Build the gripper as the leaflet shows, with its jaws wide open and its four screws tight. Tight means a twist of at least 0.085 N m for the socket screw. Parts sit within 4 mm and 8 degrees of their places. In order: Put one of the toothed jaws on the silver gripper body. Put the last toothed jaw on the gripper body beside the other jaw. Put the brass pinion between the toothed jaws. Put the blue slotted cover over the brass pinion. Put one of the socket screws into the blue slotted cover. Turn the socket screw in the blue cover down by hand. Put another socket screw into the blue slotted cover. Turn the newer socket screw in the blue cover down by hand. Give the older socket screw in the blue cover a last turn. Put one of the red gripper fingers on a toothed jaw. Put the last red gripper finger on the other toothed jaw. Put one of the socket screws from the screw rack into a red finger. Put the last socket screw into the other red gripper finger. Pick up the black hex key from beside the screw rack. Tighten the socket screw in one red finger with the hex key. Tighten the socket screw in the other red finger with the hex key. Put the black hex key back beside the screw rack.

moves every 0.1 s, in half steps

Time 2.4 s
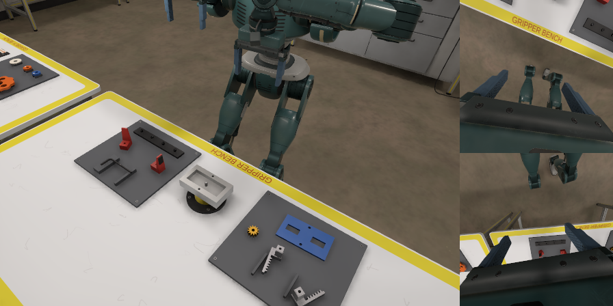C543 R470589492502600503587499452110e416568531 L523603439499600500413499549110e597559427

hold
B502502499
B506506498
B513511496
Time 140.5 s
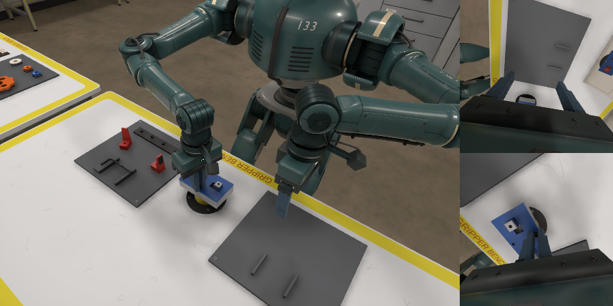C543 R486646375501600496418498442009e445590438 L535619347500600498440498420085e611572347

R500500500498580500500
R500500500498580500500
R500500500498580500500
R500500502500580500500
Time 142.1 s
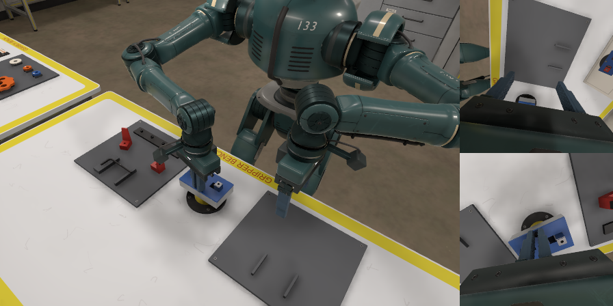C543 R486646375495600498438498578009e446594439 L535619347500600498440498420085e611572347

R500500500498576500500
R500500500498580500500
R500500500500580500500
R500500500500578500500
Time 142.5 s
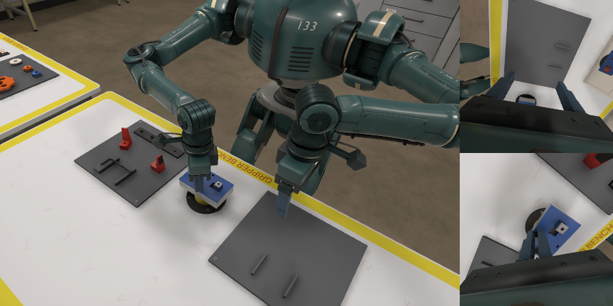C543 R486646375494600500491499600009e447596439 L535619347500600498440498420085e611572347

R500500500498580498500
R500500500498580498500
R500500500500580500500
R500500500500562500500
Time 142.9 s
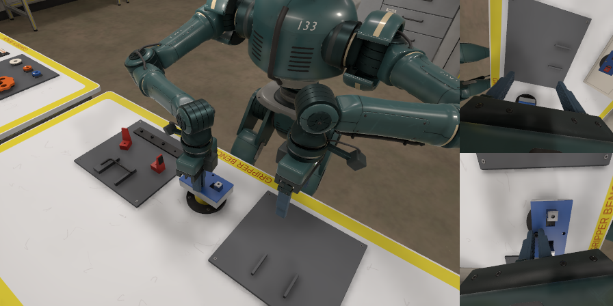C543 R486646375496600503549500587009e447599439 L535619347500600498440498420085e611572347

R500500500498530500500
hold
hold
R500500500500500500507
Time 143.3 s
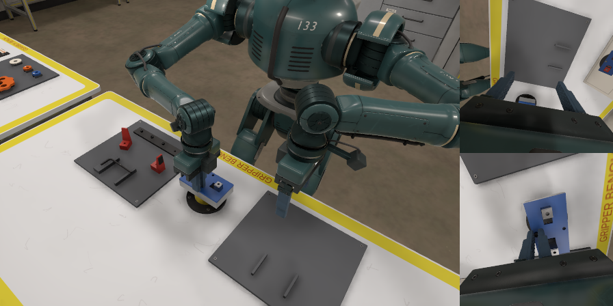C543 R486646375496600502560500580009e448599439 L535619347500600498440498420085e611572347

hold
hold
hold
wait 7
R500500500500486500500
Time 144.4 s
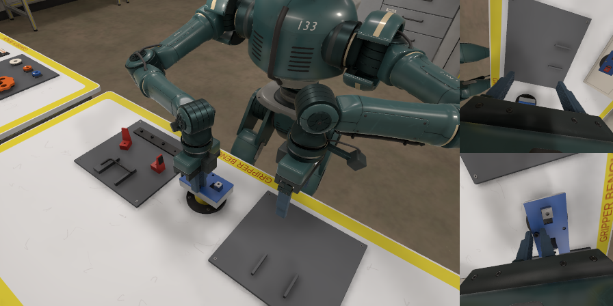C543 R486646375496600502560500580016e447599439 L535619347500600498440498420085e611572347

R500500500500462500500
R500500500500444500500
R500500500502438500500
R500500500502438500500
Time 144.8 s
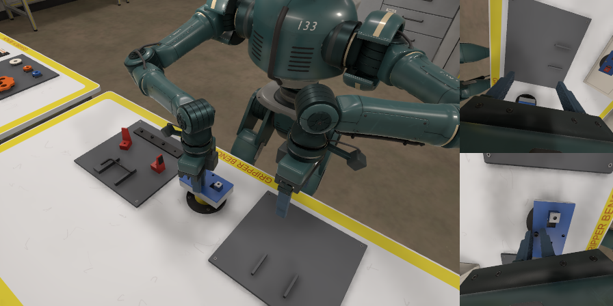C543 R486646375496600501527500596016e447598439 L535619347500600498440498420085e611572347

R500500500500438500500
R500500500500438500500
R500500500500438502500
R500500498500438502500
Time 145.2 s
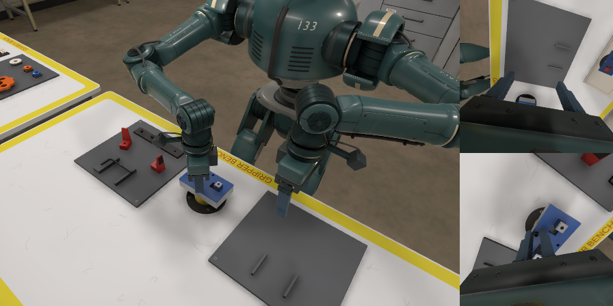C543 R486646375495600500481500598016e447596439 L535619347500600498440498420085e611572347

R500500500500438500500
R500500500502438500500
R500500500502438500500
R500500500500438500500
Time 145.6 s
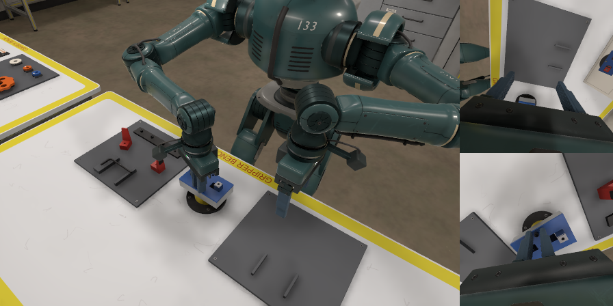C543 R486646375495600498444499583016e446594439 L535619347500600498440498420085e611572347

R498500500500438500500
R498500500500438500500
R500500500500438500500
R502500502502438500500
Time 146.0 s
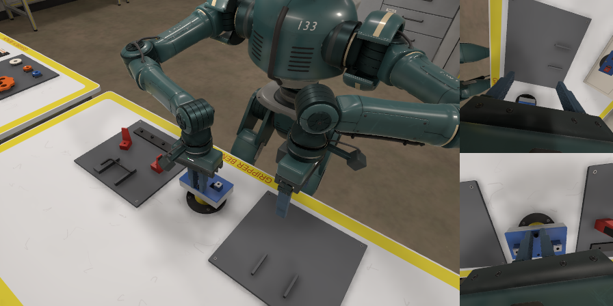C543 R486646375496600496413499549016e446593439 L535619347500600498440498420085e611572347

R502500502502438500500
R500500500500438500500
R500500500500440500500
R500500500500438500500
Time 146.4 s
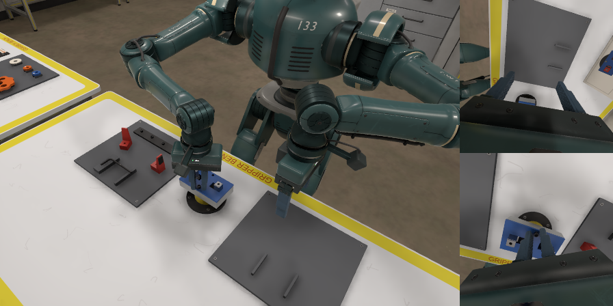C543 R486646376498600496400498499016e445591439 L535619347500600498440498420085e611572347

R500500500500438500500
R500500500502438500500
R500500500502438500500
R500500498500438500500
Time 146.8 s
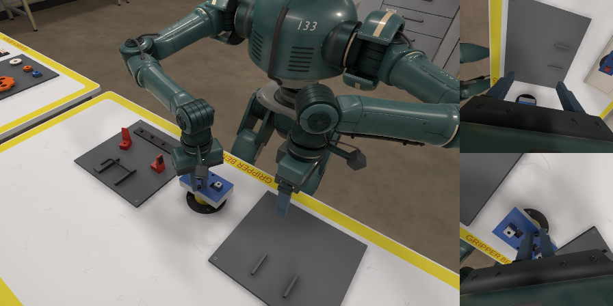C543 R486646376500600497411499454016e445590438 L535619347500600498440498420085e611572347

R500500498500438500500
R500500500500438500500
R500500500500452500500
R500500500500476500500
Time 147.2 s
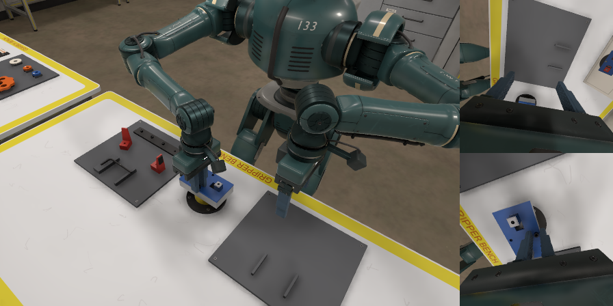C543 R486646375502600497438499421016e445589438 L535619347500600498440498420085e611572347

hold
hold
hold
R500500502
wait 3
R500500500500500500496
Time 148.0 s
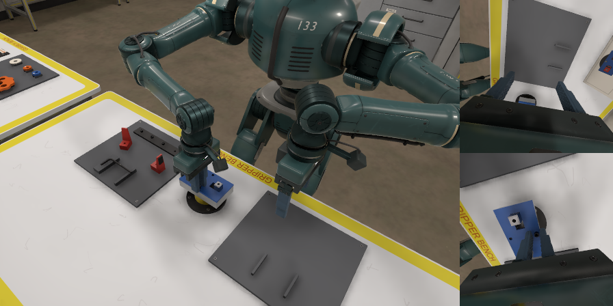C543 R486646376502600497440499420015e445589438 L535619347500600498440498420085e611572347

hold
R500500500500500500497
hold
R500500500500500500497
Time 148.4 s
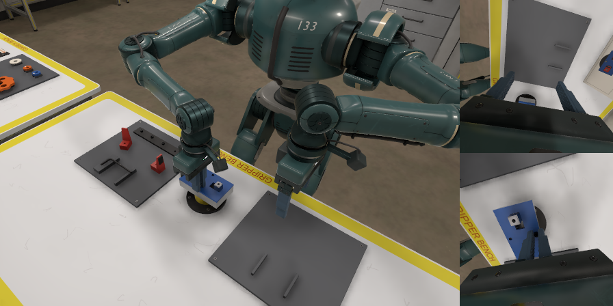C543 R486646375502600497440498420009e445589439 L535620347500600498440498420085e611572347

hold
hold
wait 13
R500500500500518500500
R500500500500550500500
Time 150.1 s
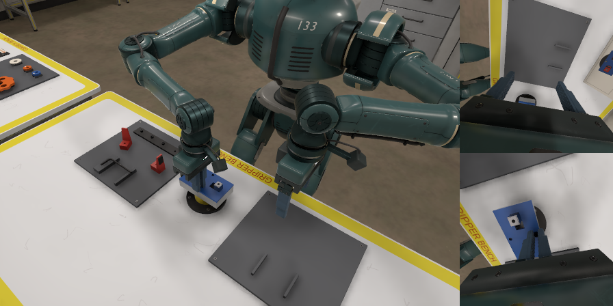C543 R486646375502600497436498423009e445589439 L535619347500600498440498420085e611572347

R500500500500572500500
R500500500500578500500
R500500500500580500500
R500500500498580500500
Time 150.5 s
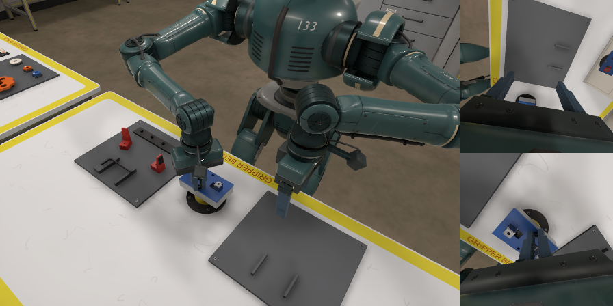C543 R486646376500600496405499469009e445590438 L535619347500600498440498420085e611572347

R500500500498580500500
R500500500498580500500
R500500500500580500500
R500500500500580500500
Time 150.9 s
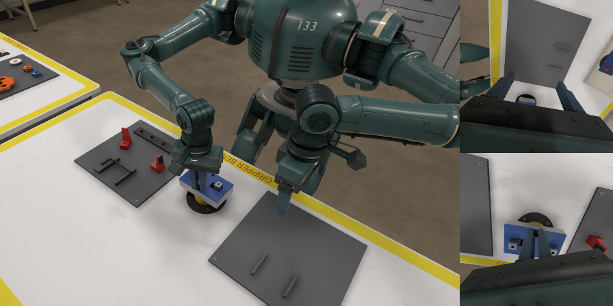C543 R486646376497600496404498528009e446592439 L535619347500600498440498420085e611572347

R500500500498580500500
R500500500498580500500
R500500500500580500500
R500500500500580500500
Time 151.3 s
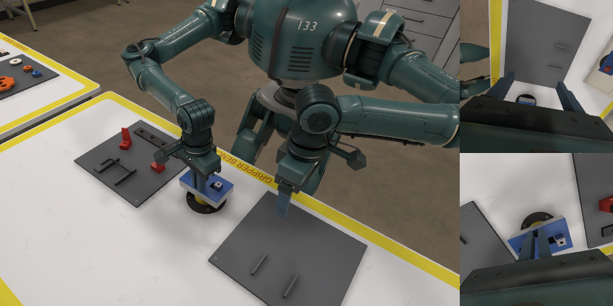C543 R486646376495600498436499577009e446594439 L535619347500600498440498420085e611572347

R500500500498580500500
R500500500498580500500
R500500500498580498500
R500500500500580500500
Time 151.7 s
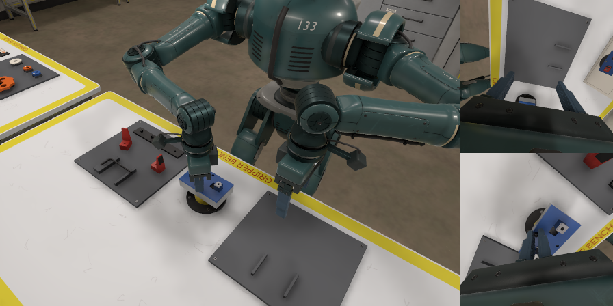C543 R486646375495600500483500599009e446596439 L535619347500600498440498420085e611572347

R500500500500580500500
R500500500498580500500
R500500500498580500500
R500500500500562500500
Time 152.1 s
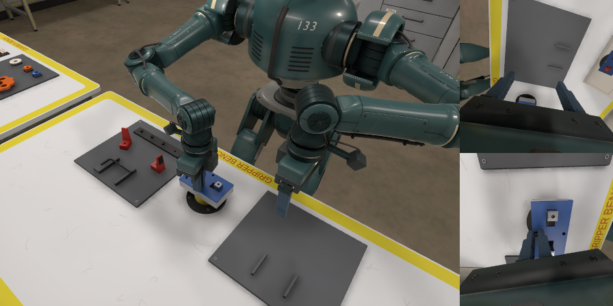C543 R486646375495600502548501588009e447598439 L535619347500600498440498420085e611572347

R500500500500532500500
hold
hold
R500500500500500500507
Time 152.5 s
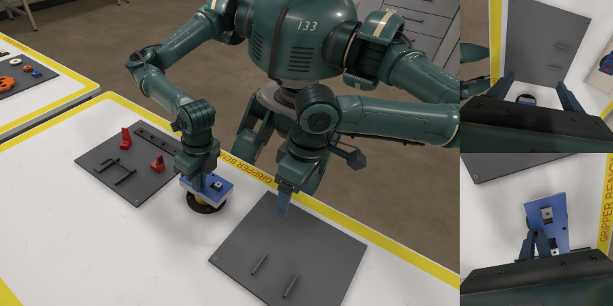C543 R486646375496600503560500580009e448599439 L535619347500600498440498420085e611572347

hold
hold
hold
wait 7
R500500500500486500500
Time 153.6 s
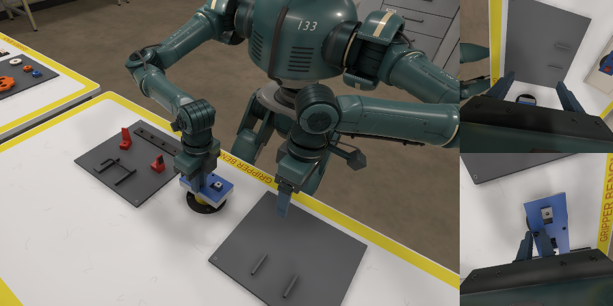C543 R486646375496600503560500580016e448599439 L535619347500600498440498420085e611572347

R500500500500462500500
R500500500500444500500
R500500500502438500500
R498500500502438500500
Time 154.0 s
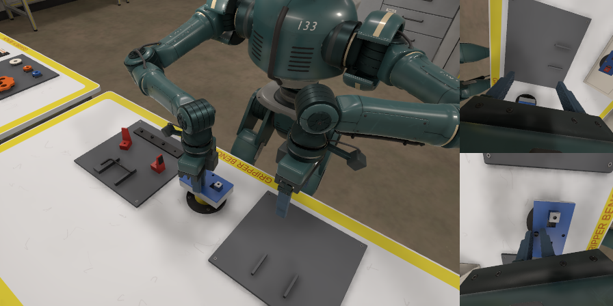C543 R486646375495600501534500594016e447597439 L535619347500600498440498420085e611572347

R500500500500438500500
R500500500500438500500
R500500500500438502500
R498500500500438502500
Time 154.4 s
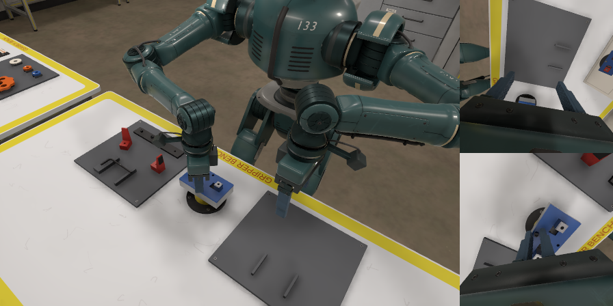C543 R486646375494600499482500598016e446596439 L535619347500600498440498420085e611572347

R500500500500438500500
R500500500502438500500
R500500500502438500500
R500500500500440500500
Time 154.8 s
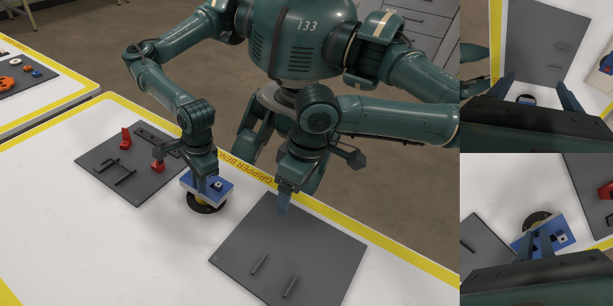C543 R486646375495600498439499580016e446594439 L535619347500600498440498420085e611572347

R500500500500440500500
R502500500500438500500
R502500498500436500500
R500500500502438500500
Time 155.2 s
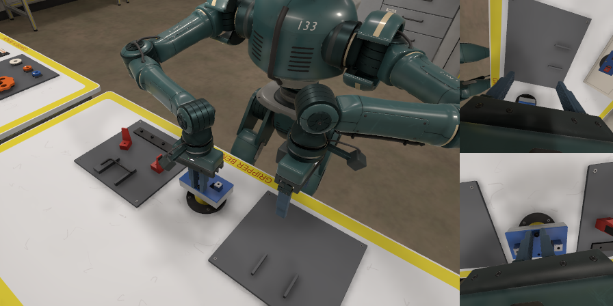C543 R486646375496600496413499550016e446592439 L535619347500600498440498420085e611572347

R498500500502438500500
R500500500500438500500
R500500500500438500500
R500500500500438500500
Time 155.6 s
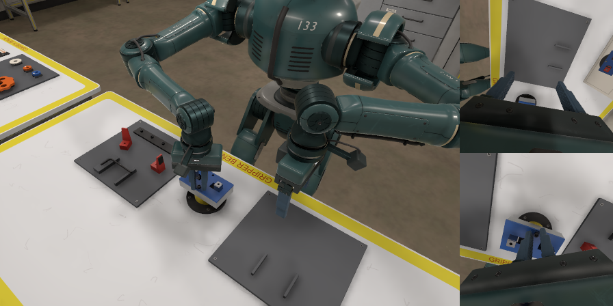C543 R486646375498600496400498499016e445591439 L535619347500600498440498420085e611572347

R500500500500438500500
R500500502502438500500
R500500502502438500500
R500500500500438500500
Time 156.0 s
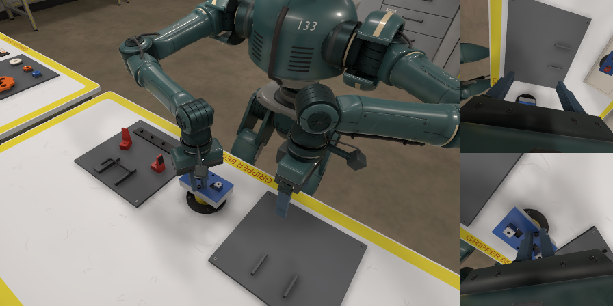C543 R486646376501600496411499454016e445590439 L535619347500600498440498420085e611572347

R500500500500438500500
R500500500500438500500
R502500500500452500500
hold
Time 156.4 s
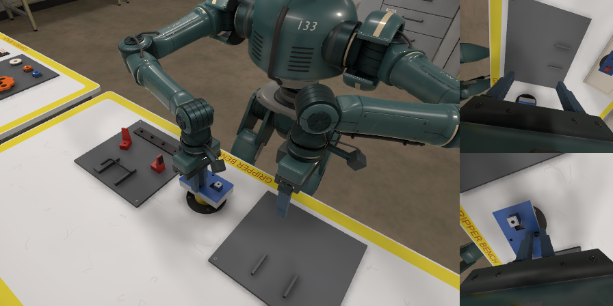C543 R486646376502600496436499424016e445589439 L535619347500600498440498420085e611572347

R500500500500494500500
hold
R500500498
hold
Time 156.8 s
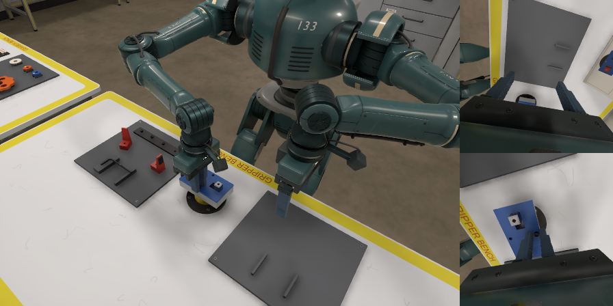C543 R486646376502600497440499420016e445589439 L535619347500600498440498420085e611572347

hold
hold
R500500500500500500496
hold
R500500500500500500496
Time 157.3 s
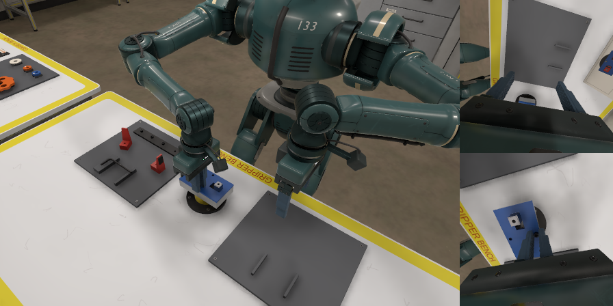C543 R486646375502600497440499420010e445589438 L535619347500600498440498420085e611572347

R500500500500500500497
hold
R500500500500500500497
hold
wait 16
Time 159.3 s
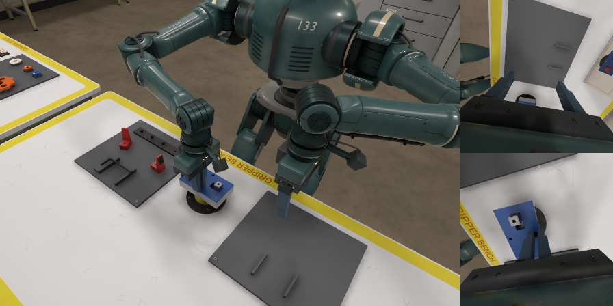C543 R486646375502600497440499420009e445589438 L535619347500600498440498420085e611572347

R500500500500516500500
R500500500500544500500
R500500500500564500500
R500500500500570500500
